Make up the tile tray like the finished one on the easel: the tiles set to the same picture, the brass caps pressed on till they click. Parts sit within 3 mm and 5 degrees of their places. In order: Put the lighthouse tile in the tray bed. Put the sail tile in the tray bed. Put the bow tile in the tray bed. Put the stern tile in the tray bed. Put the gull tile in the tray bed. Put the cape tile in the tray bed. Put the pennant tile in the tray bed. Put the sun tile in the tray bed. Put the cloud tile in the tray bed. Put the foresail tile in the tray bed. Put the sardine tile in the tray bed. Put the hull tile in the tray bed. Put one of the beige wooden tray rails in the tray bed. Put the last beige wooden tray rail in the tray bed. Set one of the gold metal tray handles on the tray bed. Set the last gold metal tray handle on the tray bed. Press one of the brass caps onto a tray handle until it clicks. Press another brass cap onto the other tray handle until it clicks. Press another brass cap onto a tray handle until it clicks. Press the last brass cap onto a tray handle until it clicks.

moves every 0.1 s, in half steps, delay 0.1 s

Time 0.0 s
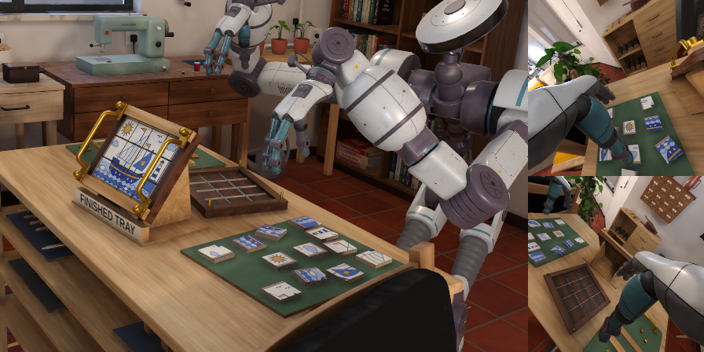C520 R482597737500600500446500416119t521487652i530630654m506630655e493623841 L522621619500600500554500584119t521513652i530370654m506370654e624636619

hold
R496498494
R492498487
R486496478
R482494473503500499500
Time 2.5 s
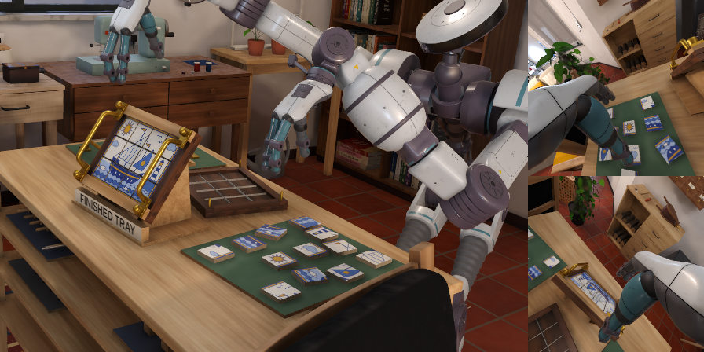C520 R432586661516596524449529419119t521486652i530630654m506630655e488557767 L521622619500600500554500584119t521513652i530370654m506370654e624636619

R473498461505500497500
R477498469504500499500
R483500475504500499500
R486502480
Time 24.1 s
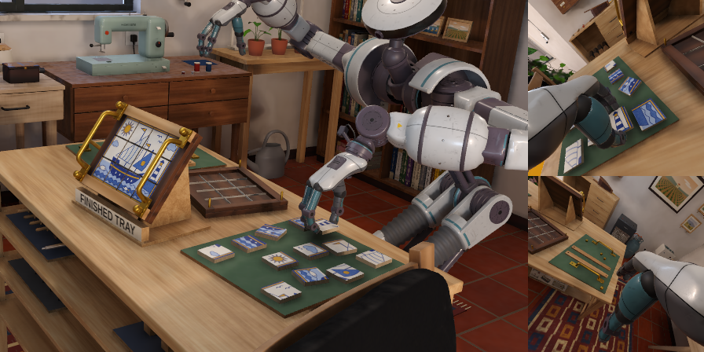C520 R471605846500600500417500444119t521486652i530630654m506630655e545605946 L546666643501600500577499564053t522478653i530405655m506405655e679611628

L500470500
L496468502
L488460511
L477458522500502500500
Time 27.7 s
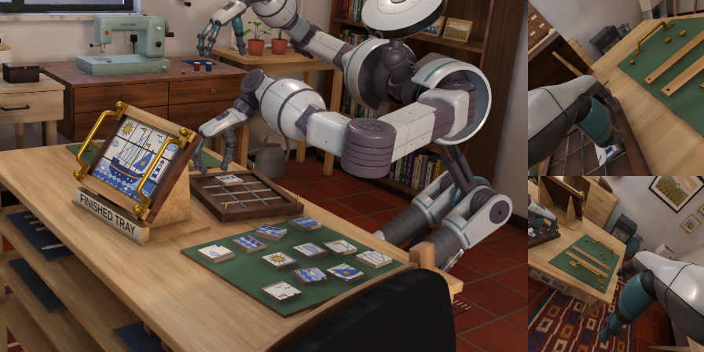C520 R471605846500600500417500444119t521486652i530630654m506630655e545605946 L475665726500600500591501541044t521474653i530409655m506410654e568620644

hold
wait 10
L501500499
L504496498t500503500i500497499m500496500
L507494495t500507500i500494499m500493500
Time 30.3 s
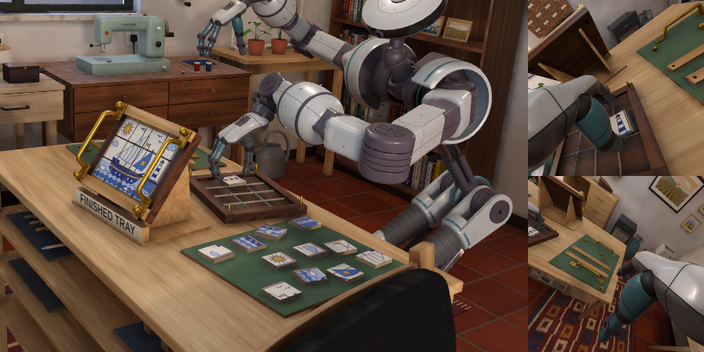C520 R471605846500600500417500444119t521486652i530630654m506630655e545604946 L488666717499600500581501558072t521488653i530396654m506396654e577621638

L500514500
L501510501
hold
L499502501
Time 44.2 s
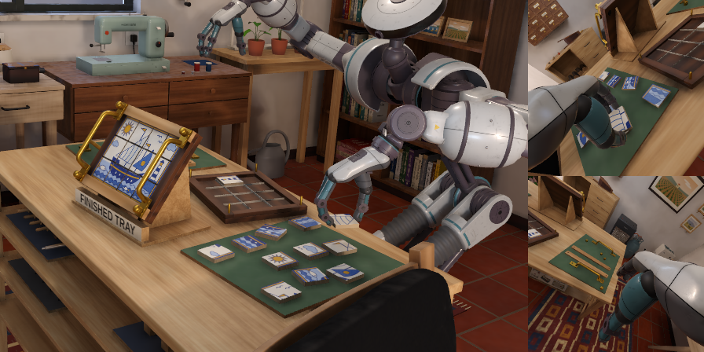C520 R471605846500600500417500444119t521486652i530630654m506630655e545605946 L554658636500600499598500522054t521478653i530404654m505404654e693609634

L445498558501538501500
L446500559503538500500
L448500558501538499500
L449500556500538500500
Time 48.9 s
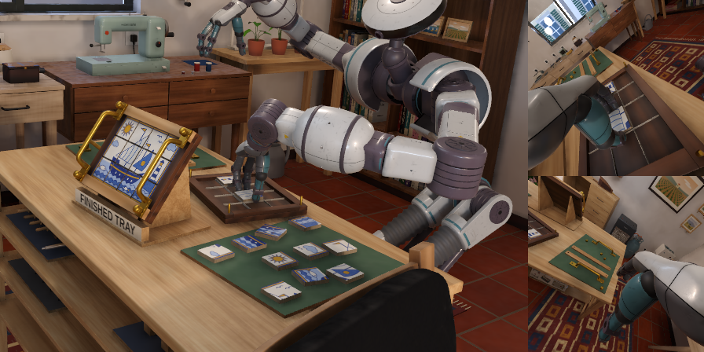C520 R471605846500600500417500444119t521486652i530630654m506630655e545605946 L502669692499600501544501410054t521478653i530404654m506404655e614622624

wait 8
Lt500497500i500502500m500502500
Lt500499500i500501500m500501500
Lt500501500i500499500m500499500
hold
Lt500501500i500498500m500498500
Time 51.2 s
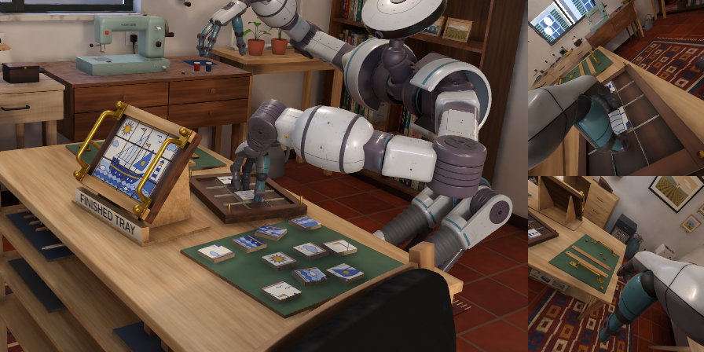C520 R471605846500600500417500444119t521486652i530630654m506630655e545605946 L502670692499600501544501410072t522490653i530398654m506398655e613621624

L500480500t500497500
L499472499
L500462500
L504458493500506500500
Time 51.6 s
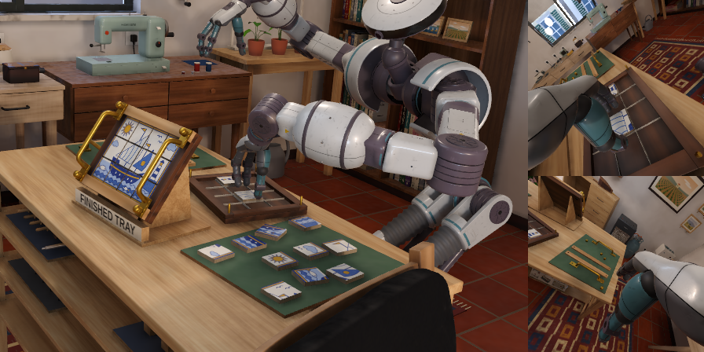C520 R471605846500600500417500444119t521486652i530630654m506630655e545605946 L502665692499600501544501410069t522487653i530398654m506398655e613620623

L509462473500516500500
L514474448499526499500e503490500
L518486430500532497500e504492498
L521496420500536497500e503498500
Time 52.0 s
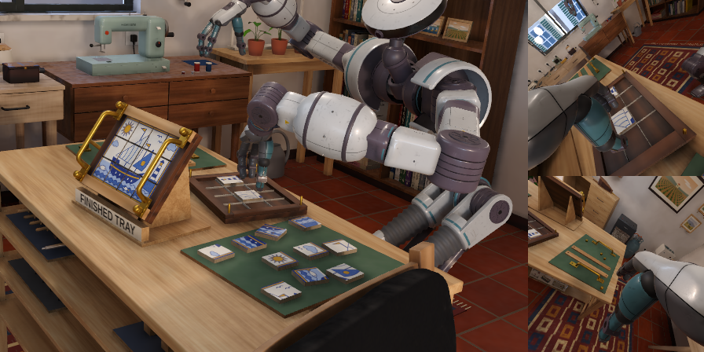C520 R471605846500600500417500444119t521486652i530630654m506630655e545604946 L504657685499600500531501405069t522487653i530398654m506398655e614618623

L524502414499538499500e500504500
L524500414499538499500e497500500
L523504415499538499500e492500500
L523502415499538499500e487498502
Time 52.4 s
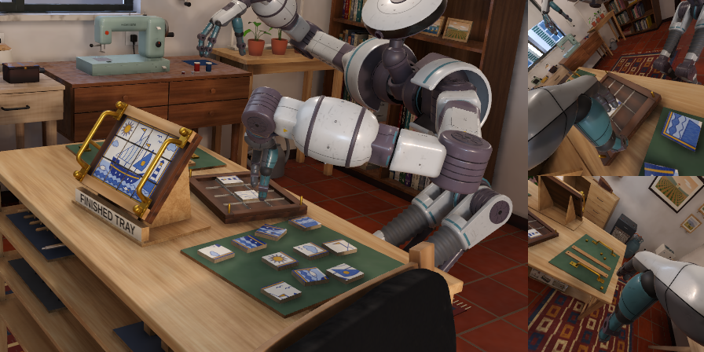C520 R471605846500600500417500444119t521486652i530630654m506630655e545605946 L509657667499600501504501400069t522487653i530398654m506398655e615618623

L522504412497538497500e486496504
L523502415497538497500e483496504
L520502424497534497500e480496504
L515506435497530497500e483498504
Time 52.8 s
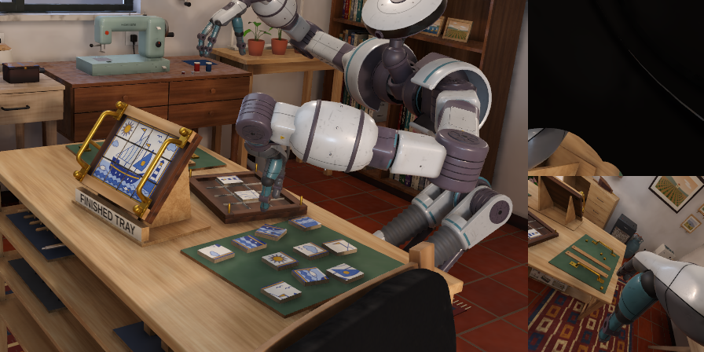C520 R471605846500600500417500444119t521486652i530630654m506630655e545605946 L515658647499600501474501404069t522487653i530398654m506398655e612618624

L512514451497526497500
L508524467497518497500
L505532483499510499500
L503536494
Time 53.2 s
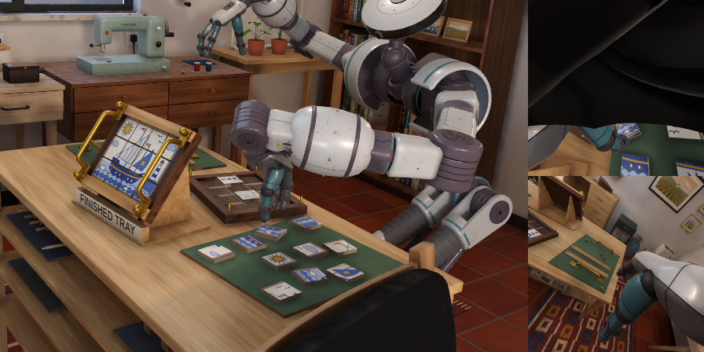C520 R471605846500600500417500444119t521486652i530630654m506630655e545605946 L516662640500600501460501408069t522487653i530398654m506398655e610619624

L501534499
L500528500
L499526501
L499522501
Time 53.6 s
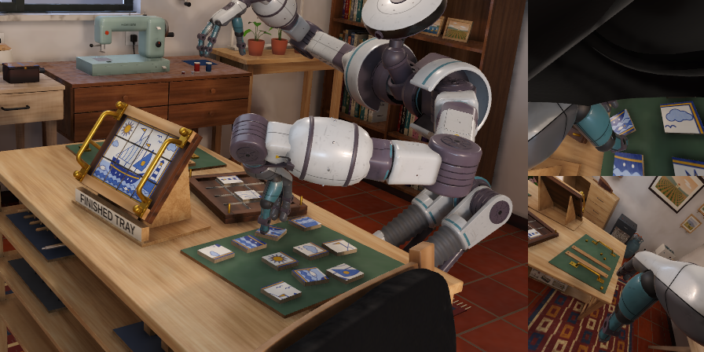C520 R471605846500600500417500444119t521486652i530630654m506630655e545605946 L517668639500600501460501408069t522487653i530398654m506398655e610621624

L500516500
L501512499
L500508500
L500506500
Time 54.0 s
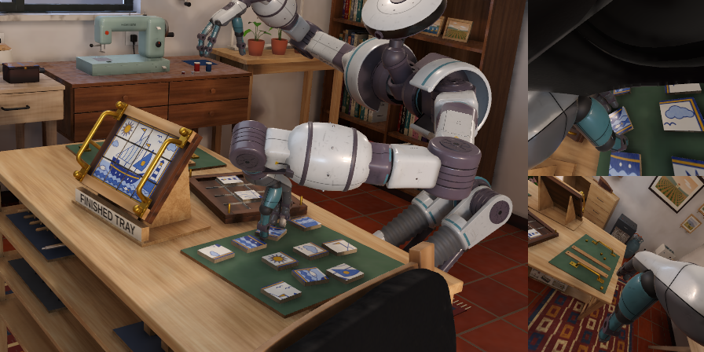C520 R471605846500600500417500444119t521486652i530630654m506630655e545605946 L517671639500600501460500408069t522487653i530398654m506398655e610623624

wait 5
Lm499500500
hold
Lt499499500i500501500m500501500
Lt499495500i500504500m500504500
L500500500t500492500i500508500m500508500
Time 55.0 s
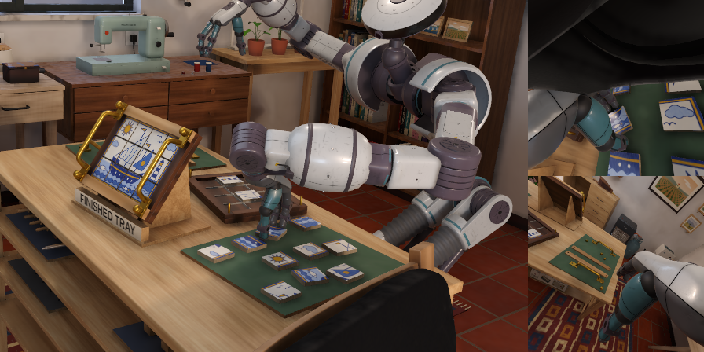C520 R471605846500600500417500444119t521486652i530630654m506630655e545605946 L517672640500600501460501408066t521485653i530400654m506399655e610623624

Lt500490500i500510500m500510500
Lt500496500i500505500m500505500
Lt500501500i499500500m500500499
L500500500t500497500i499502500m500501500
Lt500494500m500501500e500492500
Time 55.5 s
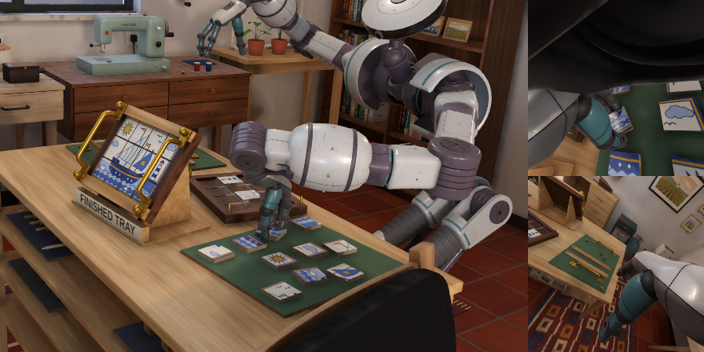C520 R471605846500600500417500444119t521486652i530630654m506630655e545605946 L517672640500600501460500408056t521481653i530405655m506405654e611623624

Li500504500m500502500
Lt501493499i500505499m500503499
Lm500504499
hold
hold
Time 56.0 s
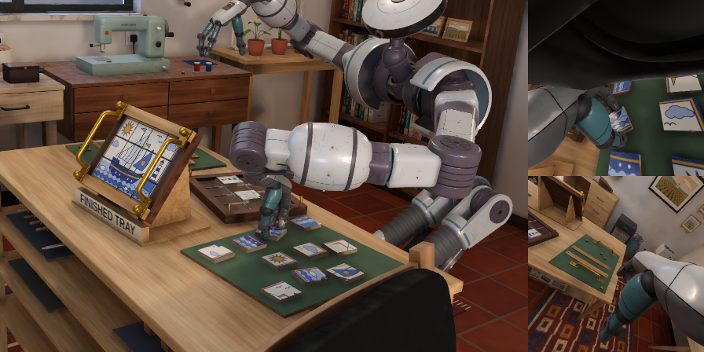C520 R471605846500600500417500444119t521486652i530630654m506630655e545604946 L517672640500600501460500408054t522480653i530406654m505406654e611622624

L500498500
L500494500
L500486500
L500478500
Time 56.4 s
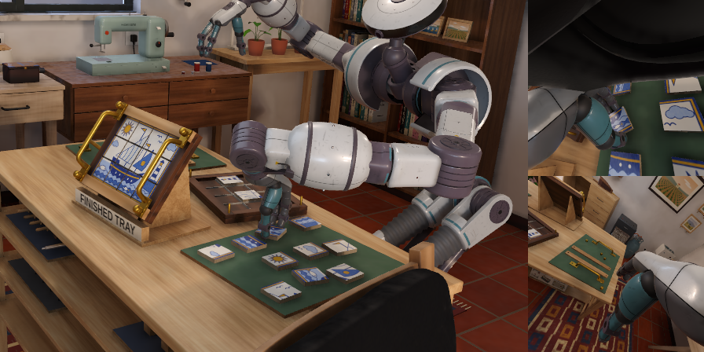C520 R471605846500600500417500444119t521486652i530630654m506630655e545604946 L517670640500600501460501408054t522480653i530406654m505406654e611621624

L501468499
L501458501
L500452506500492500500
L501454514499482499500
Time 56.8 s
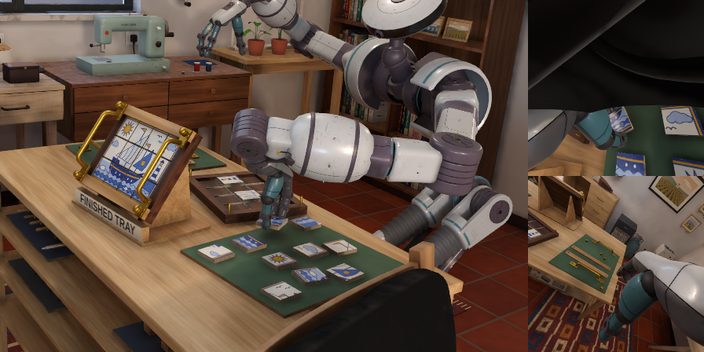C520 R471605846500600500417500444119t521486652i530630654m506630655e545604946 L517663640500600501461500408054t522480653i530406654m505406654e611620624

L498468526500470500500t499493500m500502500e522486493
L495484536500464500500e528490493
L494496540500462500500e531498493
L494498540501462501500e535500494
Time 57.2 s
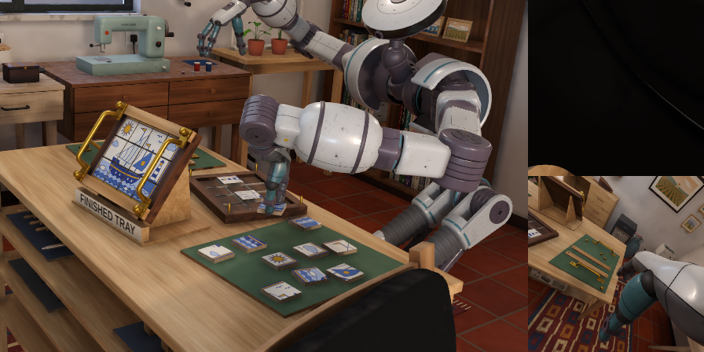C520 R471605846500600500417500444119t521486652i530630654m506630655e545605946 L516658647500600499486499401054t521480654i530407654m505406655e616617623

L495500541501462501500e538500494
L495498541501462501500t501496499i500504500m500504499
L498504541501460501500t501500500i500499501m500501500
L496500540503460503500t500499500i500499500
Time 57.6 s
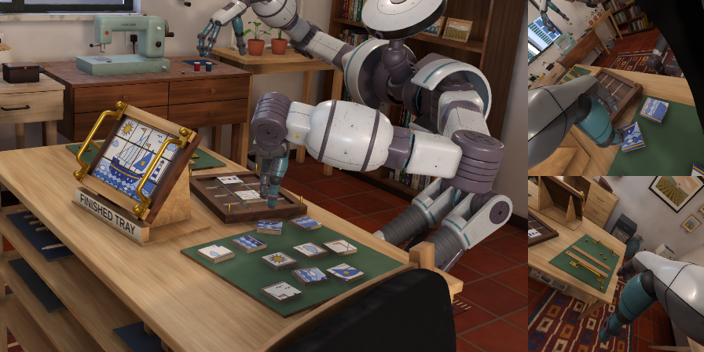C520 R471605846500600500417500444119t521486652i530630654m506630655e545605946 L515657654501600499510499401041t521472653i529412654m506410654e621617622

L496502540503462503500t500502500i500498500m500500501
L497504543501462501500
L497504543501462501500
L495502541501460501500e531490498
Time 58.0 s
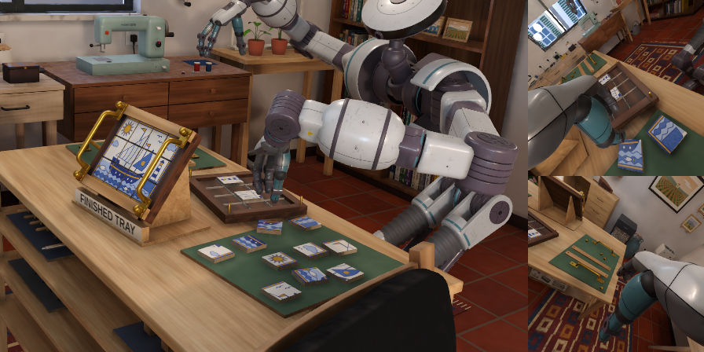C520 R471605846500600500417500444119t521486652i530630654m506630655e545605946 L514658664501600500542499409044t521474653i529410654m505410655e630617621

L496500540500460503500
L495500541500462503500
L495504541501462501500
L495504541501462501500
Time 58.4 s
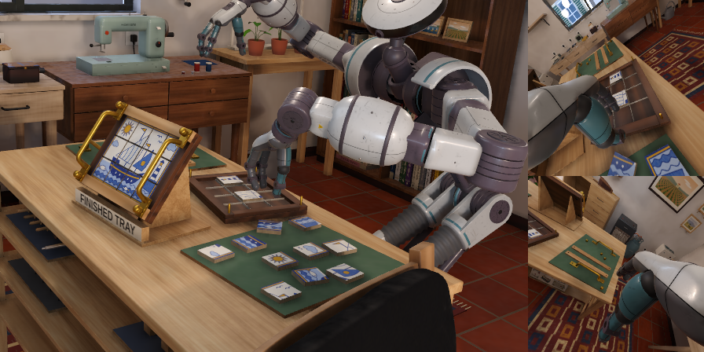C520 R471605846500600500417500444119t521486652i530630654m506630655e545604946 L513658673501600500566499425044t521474653i529410654m505410655e634615621

L495502541500462503500
L494498543500462503500
L495498544500462503500
L495500544501462501500e494490500
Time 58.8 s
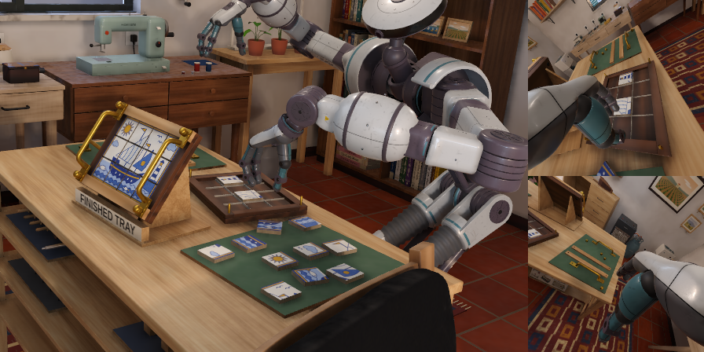C520 R471605846500600500417500444119t521486652i530630654m506630655e545604946 L512657681500600500583500444044t521474653i529410654m505410655e635615621

L495500541501462501500
L495500541499462501500
L494500543499462501500
L494498543500462500500
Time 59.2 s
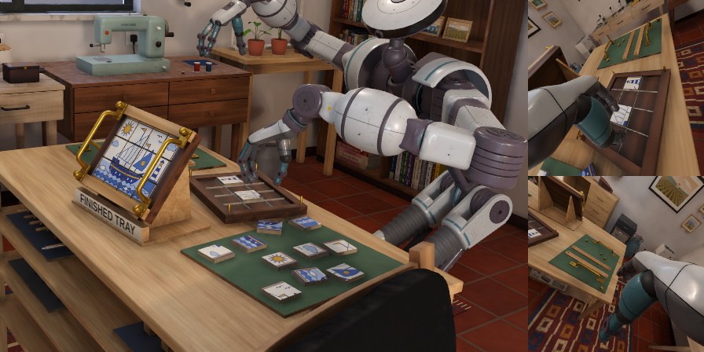C520 R471605846500600500417500444119t521486652i530630654m506630655e545604946 L511658690500600500595500469044t521474653i529410654m505410655e633614621

L494498543500462500500
L494500540499462501500
L495502541499462501500e445494507
L495502541500460500500e438492509
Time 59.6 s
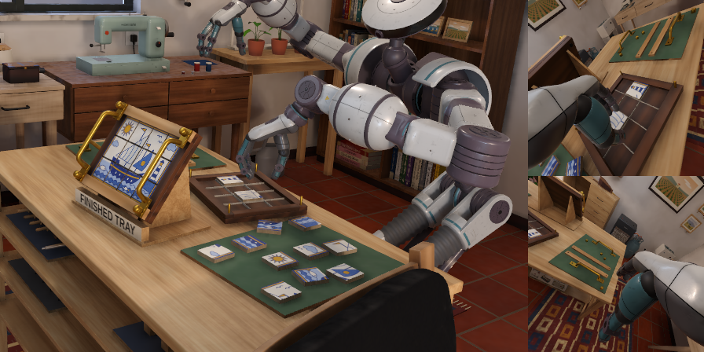C520 R471605846500600501417500444119t521486652i530630654m506630655e545604946 L509658698500600500600500498044t521474653i529410654m505410655e624614622

L495502541500462500500e427494515
L492500541499462499500
L494504540499462499500
L493506537497464500500
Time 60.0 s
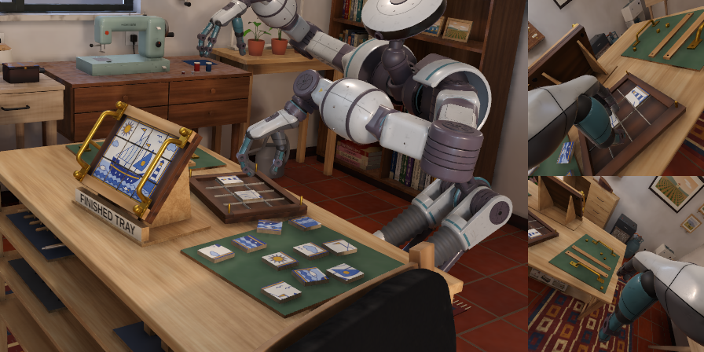C520 R471605846500600501417500444119t521486652i530630654m506630655e545605946 L508658707500600500596500526044t521474653i529410654m505410655e610613624

L496516529499472499500
L498524517499480499500
L499526507499488499500
L500522503
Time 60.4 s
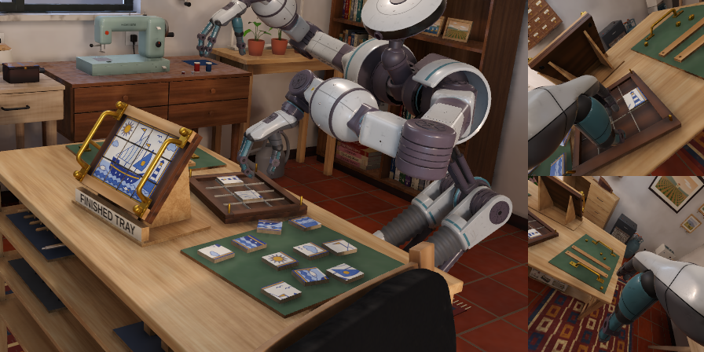C520 R471605846500600500417500444119t521486652i530630654m506630655e545605946 L507661712500600499590501545044t521474653i529410654m505410655e597614628

L501518499
L501514499500500500500
L500510500
L501508501e501496501
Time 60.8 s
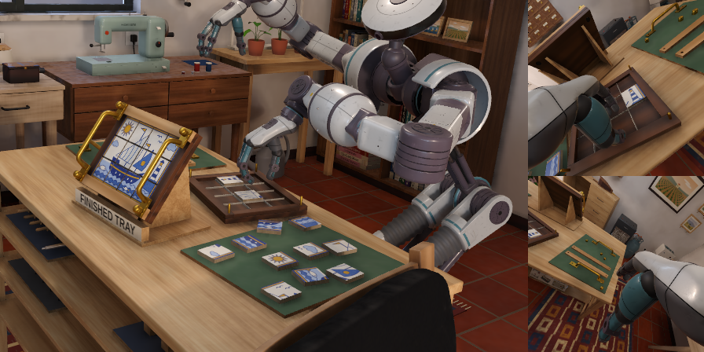C520 R471605846500600500417500444119t521486652i530630654m506630655e545605946 L507665712500600499589500545044t521474653i529410654m505410655e595616628

hold
L500502500
hold
hold
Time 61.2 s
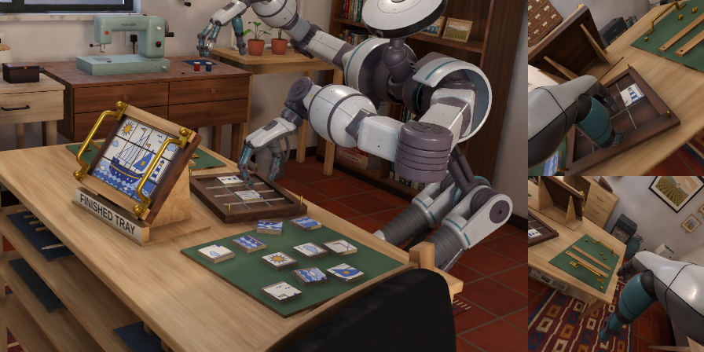C520 R471605846500600500417500444119t521486652i530630654m506630655e545604946 L507666712500600499589500545044t521474653i529410654m505410655e596616629

hold
hold
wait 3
L500496500t500502500i500498500m500498499
L501492501t500505500i500495500m500494499
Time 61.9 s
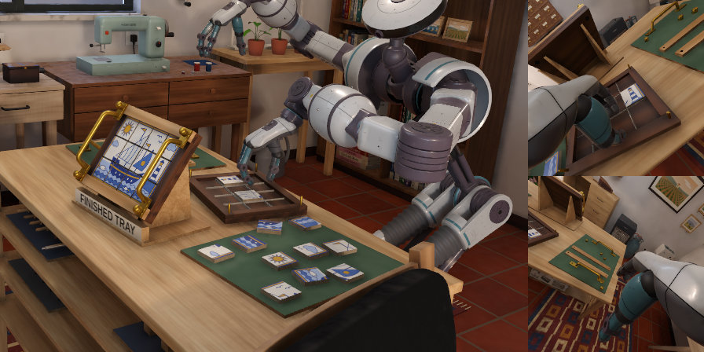C520 R471605846500600500417500444119t521486652i530630654m506630655e545604946 L507666712500600499589500545044t521474653i529410654m505410655e596616628

L501486501t500509501i500492501m500491500
L500482500t500510500i500491500m500491500
L500476497t500507500
L501472493500502500500
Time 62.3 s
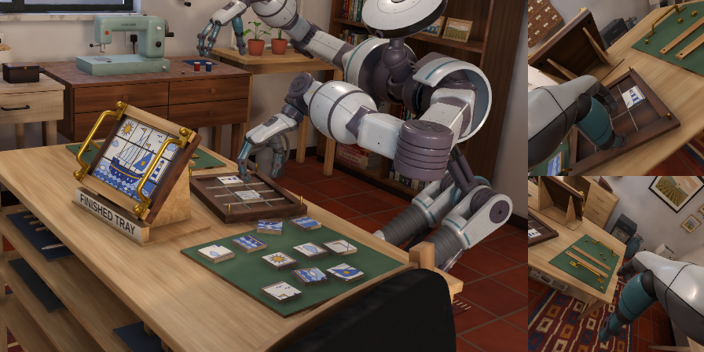C520 R471605846500600500417500444119t521486652i530630654m506630655e545604946 L507662712500600499589501545064t521484653i530400655m505400654e596615629

L503474484500506500500
L504480474500510500500
L504490469500516500500
L504496463500524500500
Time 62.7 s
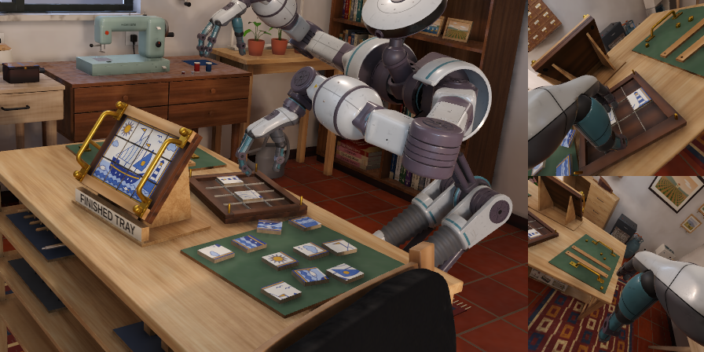C520 R471605846500600500417500444119t521486652i530630654m506630655e545604946 L508658709500600499592501540067t521486653i530399654m505399654e600613627

L507500463500532500500
L507500463501536501500e578498482
L507500463501536501500e572496486
L505500464503536500500e567498488
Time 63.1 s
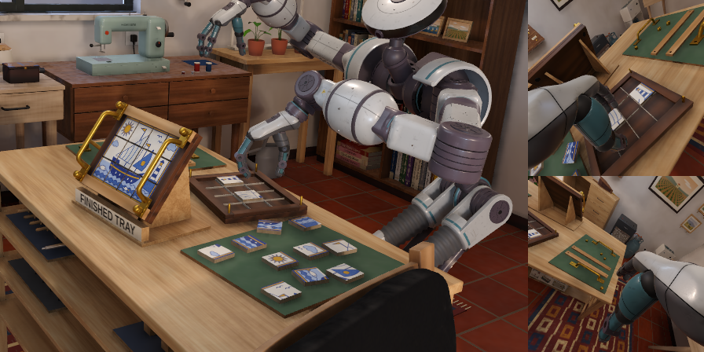C520 R471605846500600500417500444119t521486652i530630654m506630655e545605946 L509657700500600498599501514067t521486653i530399654m505399654e618613622

L505500467503538500500
L505500464501538501500
L507502463500538500500
L505502462501536499500
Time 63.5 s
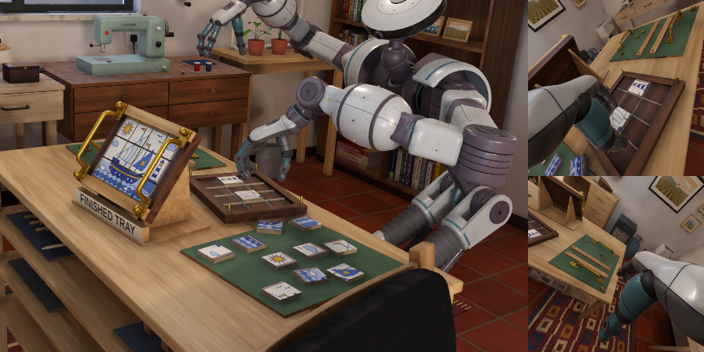C520 R471605846500600500417500444119t521486652i530630654m506630655e545605946 L511658692499600499599500486067t521486653i530399654m505399654e629613621

L504500463503536500500
L502500464501538501500
L504500463500538500500
L504498466501536499500
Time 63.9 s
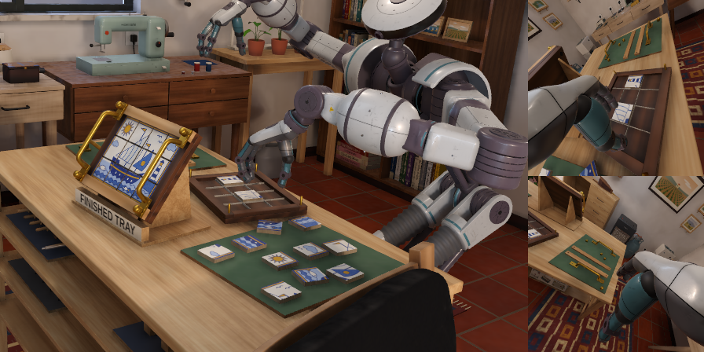C520 R471605846500600500417500444119t521486652i530630654m506630655e545605946 L512658685499600499591501459067t521486653i530399654m505398654e636614621

L504498466501536499500e508498500
L505500464500538500500e501498501
L505502464500538500500e500502500
L507502466501536499500
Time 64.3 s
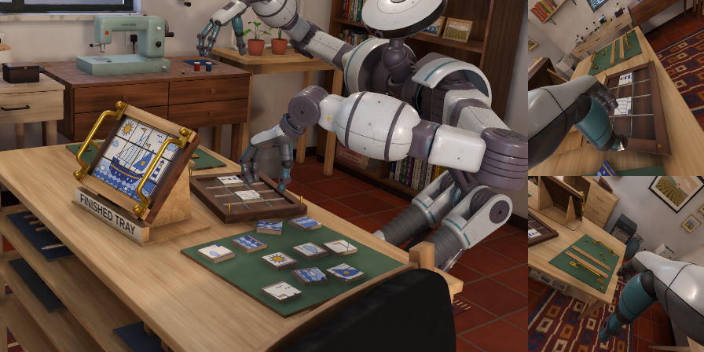C520 R471605846500600500417500444119t521486652i530630654m506630655e545605946 L512657678499600500578501438067t521486653i530399654m505398654e637614621

L505502464500536497500
L504500463499538499500
L504500463499538499500
L504500466499538499500
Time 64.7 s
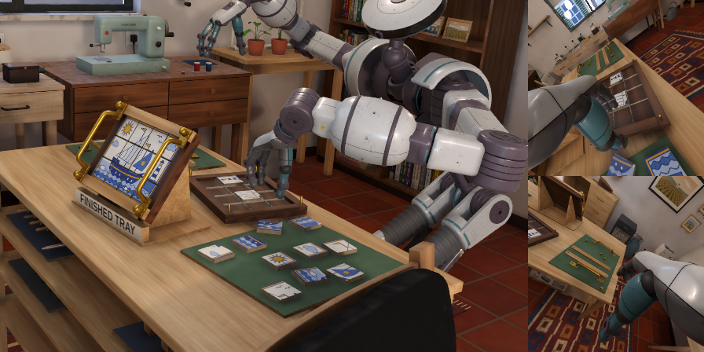C520 R471605846500600500417500444119t521486652i530630654m506630655e545605946 L514657669499600500556501417067t521486653i530399654m505398654e634616621

L504500466499538499500
L505500464499536499500e472498501
L505500464500536497500
L504500466500538497500
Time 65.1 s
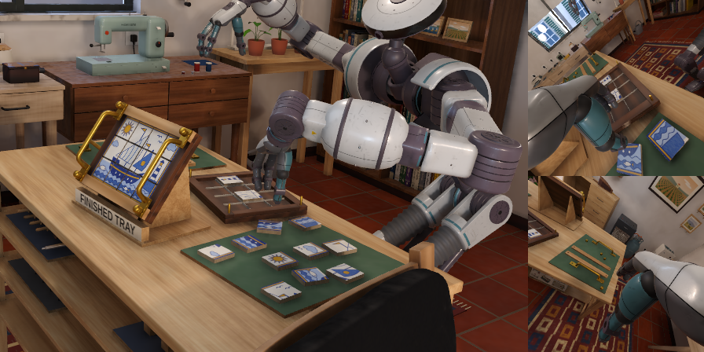C520 R471605846500600500417500444119t521486652i530630654m506630655e545605946 L515657662499600501531501405067t521486653i530399654m505398654e629616621

L504500466499538499500
L504502466499536499500
L504502463497532497500
L504504463497528497500
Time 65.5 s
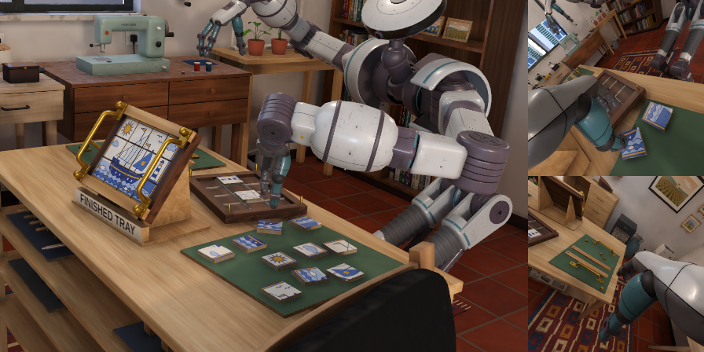C520 R471605846500600500417500444119t521486652i530630654m506630655e545605946 L516657654499600501504501400067t521486653i530399654m505398654e622617622

L504510466497520497500e482496502
L506518470497512497500
L505526480499506499500
L502532489
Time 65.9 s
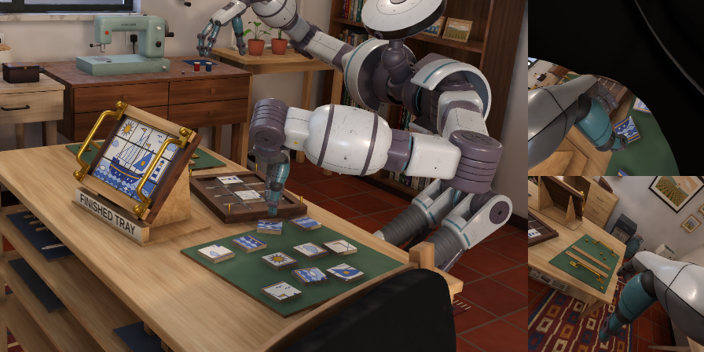C520 R471605846500600500417500444119t521486652i530630654m506630655e545605946 L517661648499600501494501400067t521486653i530399654m505398654e620618622

L500534494
L499532499
L500528500
L501524501
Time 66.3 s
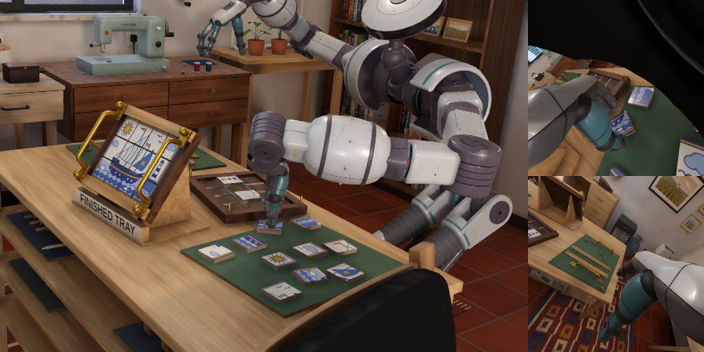C520 R471605846500600500417500444119t521486652i530630654m506630655e545605946 L517668648500600501494501400067t521486653i530399654m505398654e620620622

L500518500
L500514500
L500512500
L500510500
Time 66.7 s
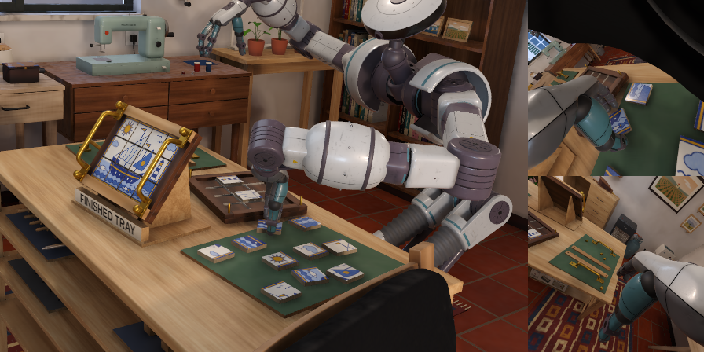C520 R471605846500600500417500444119t521486652i530630654m506630655e545605946 L517671648500600500494500400067t521486653i530399654m505398654e621622622

hold
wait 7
Lt500495500i500503500m500503500
Lt500493500i500507500m500506500
Li500510500m500509500
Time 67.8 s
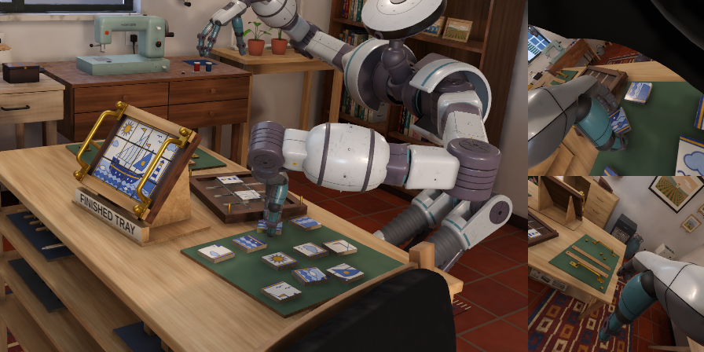C520 R471605846500600500417500444119t521486652i530630654m506630655e545605946 L517672647500600500494500400061t521483653i529402654m505401654e621622622

Lt500495500i500505500m500505500
Lt500501500i500499500m500505500
L500502500t500497500i500501500m500499500
Lt501493500i500504500m500501500
hold
Lt501492499i500505499m500503499
Lt500492499
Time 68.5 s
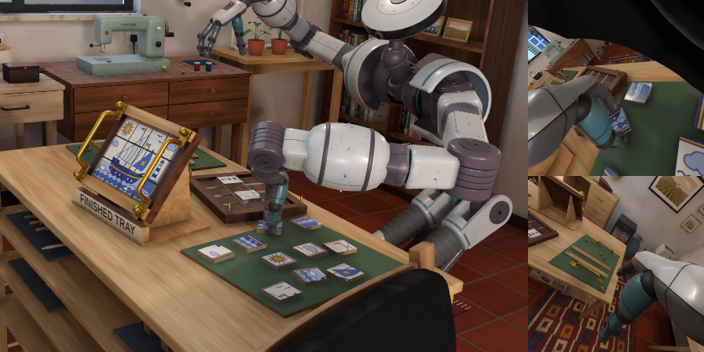C520 R471605846500600500417500444119t521486652i530630654m506630655e545605946 L517672647500600500494500400054t521480653i530407654m505406654e621622622

L500502500500502500500m500503499
hold
L500502500500500500500
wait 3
L499500501
hold
hold
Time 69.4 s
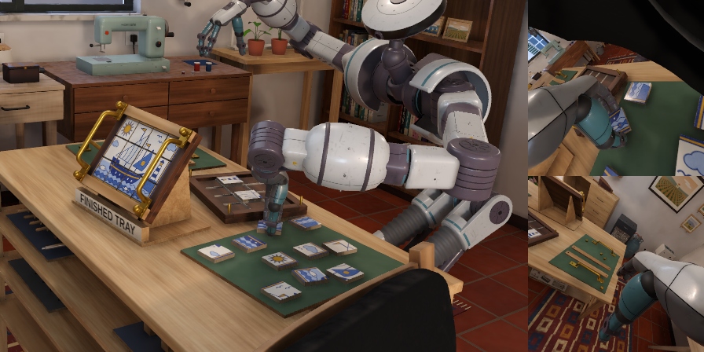C520 R471605846500600500417500444119t521486652i530630654m506630655e545605946 L517672648500600500493500400054t521480653i530407654m505406654e620622622

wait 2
L500498500
hold
L500498500e500492500
L500498500
